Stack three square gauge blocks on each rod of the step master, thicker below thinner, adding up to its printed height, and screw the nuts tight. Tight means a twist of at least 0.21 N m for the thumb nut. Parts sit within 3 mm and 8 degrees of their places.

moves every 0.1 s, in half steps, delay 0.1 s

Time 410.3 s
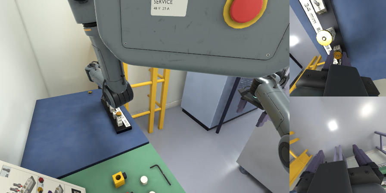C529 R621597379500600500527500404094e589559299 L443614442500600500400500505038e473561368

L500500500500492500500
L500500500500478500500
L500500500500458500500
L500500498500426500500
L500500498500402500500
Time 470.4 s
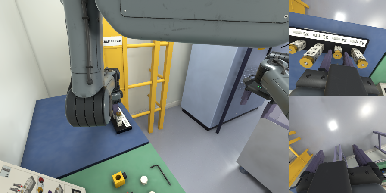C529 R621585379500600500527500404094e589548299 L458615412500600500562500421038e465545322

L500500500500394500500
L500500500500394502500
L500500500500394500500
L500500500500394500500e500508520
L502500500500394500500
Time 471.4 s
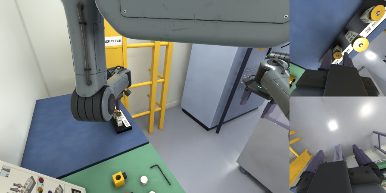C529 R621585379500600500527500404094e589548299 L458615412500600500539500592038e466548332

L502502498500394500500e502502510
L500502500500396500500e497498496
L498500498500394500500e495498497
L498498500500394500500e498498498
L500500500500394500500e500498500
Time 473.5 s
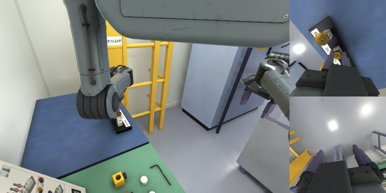C529 R621585379500600500527500404094e589548299 L459615412500600500403500524026e466549333

L500500500500564502500
L500500500500592502500
L500500500500604500500
L500500500500606500500
L500500500500608500500
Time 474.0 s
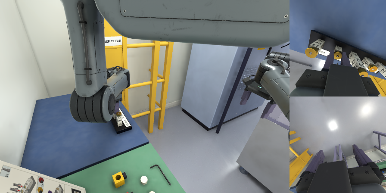C529 R621585379500600500527500404094e589548299 L458615412500600500453500588026e465547327

L500500500500606500500
L500500500500606500500
L500500500500606500500
L500500500500606500500
L500500500500606500500
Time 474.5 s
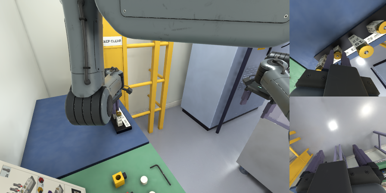C529 R621585379500600500527500404094e589548299 L458615412500600500552500585026e464546323

L500500498500606500500
L500500498500606500500
L500500498500606500500
L500500498500606500500
L500500498500606500500
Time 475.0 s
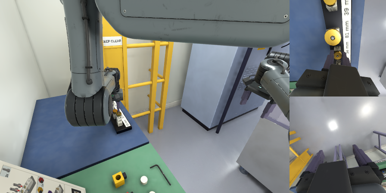C529 R621585380500600500527500404094e589548299 L459615412500600500600500498026e464546323

L500500498500606500500
L500500498500606500500
L498500498500606502500
L498502498500606502500
L498502498500606502500
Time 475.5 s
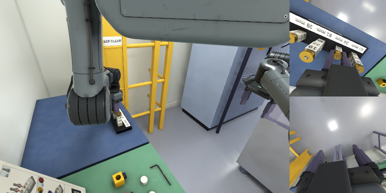C529 R621585380500600500527500404094e589548299 L459615412500600500550500413026e464546325

L498502498500606502500
L498502498500606502500
L498502498500606502500
L498502498500606502500
L498502500500608500500e485504519
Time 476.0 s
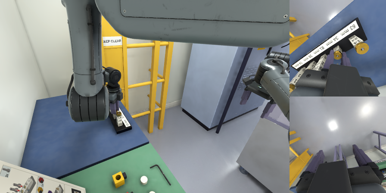C529 R621585380500600500527500404094e589548299 L459615412500600500451500413026e460548331

L498502500498608500500e493502507
L498502500500606502500e493500503
L498502500500606502500e494500503
L498502500500606500500e496500501
L498502500500606500500e492498501
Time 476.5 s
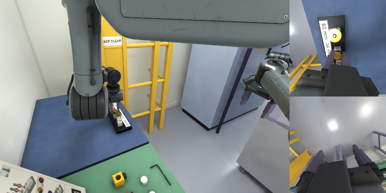C529 R621585379500600500527500404094e589548299 L459615412500600500400500499026e460549332

L498502500500606502500e491498504
L500502500500602502500
L500502500500578502500e485500509
L500502500500550500500
L500502500500524500500
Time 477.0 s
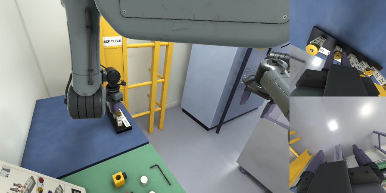C529 R621585379500600500527500404094e589548299 L458615412500600500430500572026e459549334

hold
hold
L500500500500500500500
hold
hold
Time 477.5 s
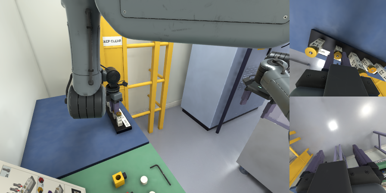C529 R621585379500600500527500404094e589548299 L458615412500600500433500574026e458549335

hold
L500500500500500500512
hold
hold
hold
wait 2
